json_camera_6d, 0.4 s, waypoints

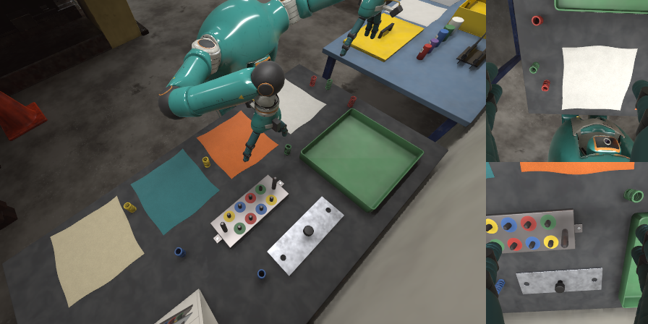R 66 -56 674, 6 52 85, 76 -58 30, 126, tips 0 -75 146, 12 74 147, -12 74 147. L 387 -405 750, 5 51 86, -76 58 -30, 126, tips 0 75 145, 12 -74 147, -12 -74 147. Base. Camera 777, -5 -51 -86
{"right": {"position": [0.066, -0.056, 0.674], "rotation": [-0.645, -0.635, 0.426, 0.762, -0.575, 0.296], "gripper": 0.126, "thumb": [0.000, -0.075, 0.146], "index": [0.012, 0.074, 0.147], "middle": [-0.012, 0.074, 0.147]}, "left": {"position": [0.387, -0.405, 0.750], "rotation": [0.645, 0.637, -0.422, -0.762, 0.575, -0.297], "gripper": 0.126, "thumb": [0.000, 0.075, 0.145], "index": [0.012, -0.074, 0.147], "middle": [-0.012, -0.074, 0.147]}, "base": [0.000, 0.000, 0.000]}

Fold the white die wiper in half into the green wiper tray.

{"right": {"position": [0.074, -0.074, 0.686], "rotation": [-0.745, -0.548, 0.380, 0.665, -0.658, 0.353], "gripper": 0.116, "thumb": [0.000, -0.063, 0.150], "index": [0.012, 0.064, 0.149], "middle": [-0.012, 0.064, 0.149]}, "left": {"position": [0.379, -0.409, 0.756], "rotation": [0.741, 0.555, -0.378, -0.670, 0.655, -0.349], "gripper": 0.116, "thumb": [0.000, 0.063, 0.149], "index": [0.012, -0.064, 0.149], "middle": [-0.012, -0.064, 0.149]}, "base": [0.000, 0.000, 0.000]}
